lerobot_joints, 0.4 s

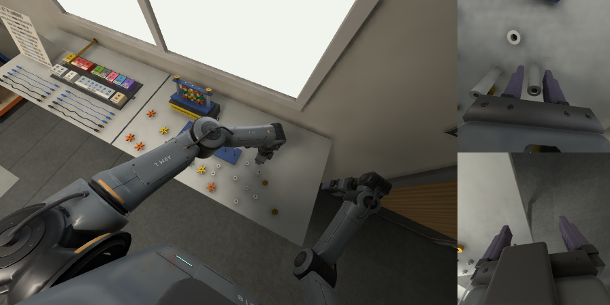R joints 19 5 15 81 -2 -100 -15, 525 -384 101, 0 0 -100, 0 -100 0, 94. L joints 71 -7 -114 41 -62 3 54, 532 0 46, -1 0 -100, 100 1 -1, 38. Torso joints 542. Base. Head 28 69. Camera 209 26 850, 32 17 -93, 46 -89 0
{"right_j1.pos": 19.1, "right_j2.pos": 5.2, "right_j3.pos": 15.3, "right_j4.pos": 80.5, "right_j5.pos": -1.5, "right_j6.pos": -100.2, "right_j7.pos": -14.7, "right_grip.pos": 100, "left_j1.pos": 70.9, "left_j2.pos": -7.4, "left_j3.pos": -113.9, "left_j4.pos": 40.8, "left_j5.pos": -62.1, "left_j6.pos": 3.0, "left_j7.pos": 53.6, "left_grip.pos": 40, "t1.pos": 542.5, "forward.pos": 0.0, "left.pos": 0.0, "turn_left.pos": 0.0, "pan.pos": 27.6, "tilt.pos": 68.7}

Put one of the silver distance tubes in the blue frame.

{"right_j1.pos": 19.1, "right_j2.pos": 5.1, "right_j3.pos": 15.4, "right_j4.pos": 80.5, "right_j5.pos": -1.5, "right_j6.pos": -100.2, "right_j7.pos": -14.7, "right_grip.pos": 100, "left_j1.pos": 70.1, "left_j2.pos": -8.1, "left_j3.pos": -114.4, "left_j4.pos": 39.1, "left_j5.pos": -61.5, "left_j6.pos": 3.3, "left_j7.pos": 53.0, "left_grip.pos": 26, "t1.pos": 542.5, "forward.pos": 0.0, "left.pos": 0.0, "turn_left.pos": 0.0, "pan.pos": 27.6, "tilt.pos": 68.7}
